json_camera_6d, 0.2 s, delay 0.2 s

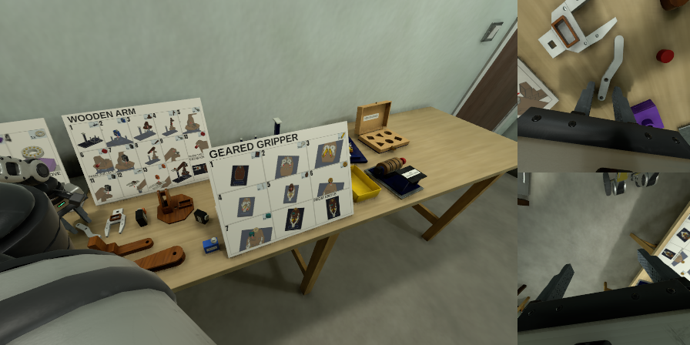R 392 79 23, 0 75 66, -82 -38 42, 110. L -544 158 605, 1 75 66, -39 61 -69, 31. Base. Head 34 42. Camera 541, 0 -75 -66
{"right": {"position": [0.392, 0.079, 0.023], "rotation": [-0.566, 0.548, -0.616, -0.825, -0.376, 0.423], "gripper": 0.110}, "left": {"position": [-0.544, 0.158, 0.605], "rotation": [0.922, 0.253, -0.294, -0.387, 0.612, -0.690], "gripper": 0.031}, "base": [0.000, 0.000, 0.000], "head": [0.601, 0.726]}

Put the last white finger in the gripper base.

{"right": {"position": [0.392, 0.079, 0.023], "rotation": [-0.566, 0.548, -0.616, -0.824, -0.376, 0.423], "gripper": 0.110}, "left": {"position": [-0.544, 0.162, 0.610], "rotation": [0.922, 0.253, -0.292, -0.387, 0.612, -0.689], "gripper": 0.031}, "base": [0.000, 0.000, 0.000], "head": [0.601, 0.724]}
